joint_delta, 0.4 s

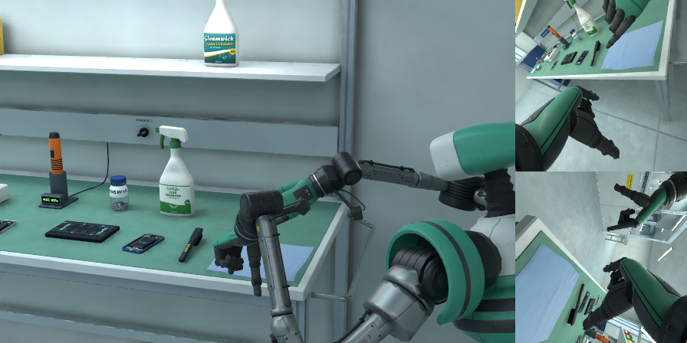R joints 116 -7 -75 78 68 -50 -44, 547 305 950, 76 29 -58, -41 91 -8, 72, tips 15 -12 123, 15 106 124, 6 44 75, -10 40 66, -21 39 60. L joints 12 54 65 127 78 -114 4, 373 465 908, 0 0 -100, -100 0 0, 72, tips 15 12 123, 16 -106 124, 6 -44 75, -10 -40 66, -22 -39 60. Torso joints 80. Camera -735 1039 1493, 84 -46 -27, -48 -88 0

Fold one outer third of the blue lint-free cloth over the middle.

R537454501365737406387499t500500500i500500500m500500500r500500500l500500500 L500499500500500500500499t500500500i500500500m500500500r500500500l501501499
